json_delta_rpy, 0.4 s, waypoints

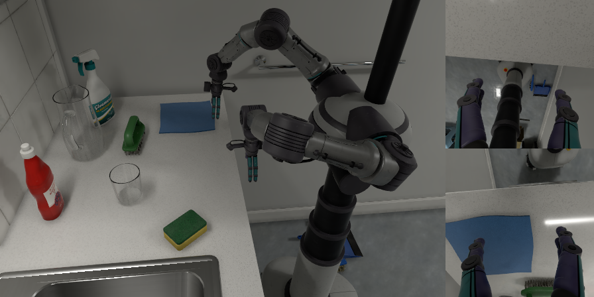R 353 -323 77, 11 1 -99, -1 100 1, 83, tips 0 -50 96, 8 49 97, -8 49 97. L 274 -33 56, 0 0 -100, 0 -100 0, 83, tips 0 50 96, 8 -49 97, -8 -49 97. Camera 431 700 715, -8 -78 -62, -99 10 1

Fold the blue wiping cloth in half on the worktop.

{"right": {"position": {"x": 68.4, "y": -47.5, "z": -21.8}, "rotation": {"roll": 0.3, "pitch": -3.4, "yaw": 0.5}}, "left": {"position": {"x": -0.1, "y": -0.2, "z": -0.1}}}
